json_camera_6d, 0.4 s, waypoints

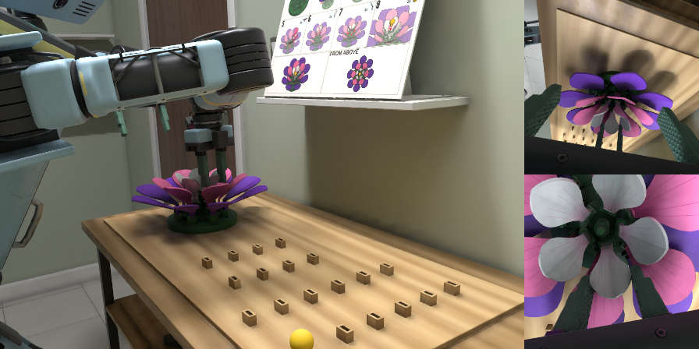R -112 12 1079, 8 98 18, 64 -19 75, 43. L -311 -121 1243, 29 94 -17, 80 -14 59, 110. Base. Camera 351, -4 -98 -21
{"right": {"position": [-0.112, 0.012, 1.079], "rotation": [-0.766, -0.053, 0.640, 0.637, -0.185, 0.748], "gripper": 0.043}, "left": {"position": [-0.311, -0.121, 1.243], "rotation": [-0.527, 0.309, 0.791, 0.798, -0.140, 0.586], "gripper": 0.110}, "base": [0.000, 0.000, 0.000]}

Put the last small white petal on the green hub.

{"right": {"position": [-0.112, 0.012, 1.079], "rotation": [-0.770, -0.043, 0.636, 0.632, -0.185, 0.753], "gripper": 0.055}, "left": {"position": [-0.310, -0.120, 1.242], "rotation": [-0.527, 0.309, 0.791, 0.798, -0.140, 0.586], "gripper": 0.110}, "base": [0.000, 0.000, 0.000]}
